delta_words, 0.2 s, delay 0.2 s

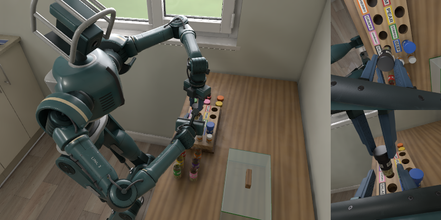R 84 812 846, 25 34 91, 96 1 -27, 48. L 95 779 881, -1 100 2, 70 2 -72, 36. Base. Camera 1752, -3 67 74, 100 5 0

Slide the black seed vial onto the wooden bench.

R right 12 away 40 tipaway 0 L right 2 up 7 away 7 tipaway 0 close 34 B500500500
